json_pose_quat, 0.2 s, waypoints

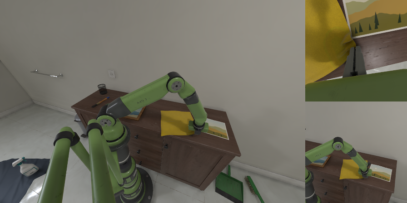R 517 -115 1, 30 13 -94, 71 -69 13, 2. Camera 38 -400 604, 35 74 -57, 90 -43 0
{"arm": {"position": [0.517, -0.115, 0.001], "rotation": [0.000, -0.903, -0.394, -0.169], "gripper": 0.002}}

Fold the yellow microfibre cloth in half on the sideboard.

{"arm": {"position": [0.511, -0.132, 0.001], "rotation": [0.001, -0.903, -0.394, -0.169], "gripper": 0.001}}
